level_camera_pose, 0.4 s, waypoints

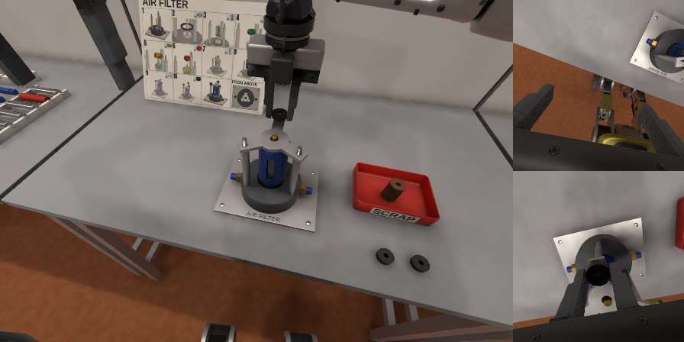R 44 243 350, 0 100 0, 97 0 -22, 29. L -204 113 233, 0 100 0, 100 0 -9, 110. Base. Head 5 50. Camera 427, 0 77 64, 100 0 0
R511561338500600500597500478029 L449528308500600500600500491110 B500500500 E500500

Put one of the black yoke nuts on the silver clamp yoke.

R511561338500600500594500466025 E500499
